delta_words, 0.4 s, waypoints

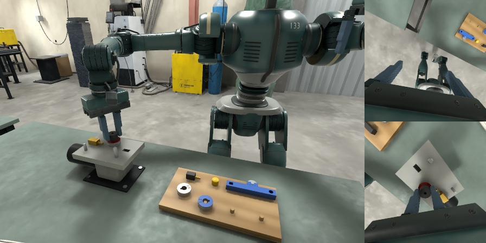R -201 285 500, 0 100 0, -73 0 -69, 27. L 451 59 517, 0 100 0, -100 0 10, 110. Base. Camera 420, 0 44 90, 100 0 0

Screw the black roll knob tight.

R right 1 near 1 tipaway 0 open 15 L right 0 B500500500
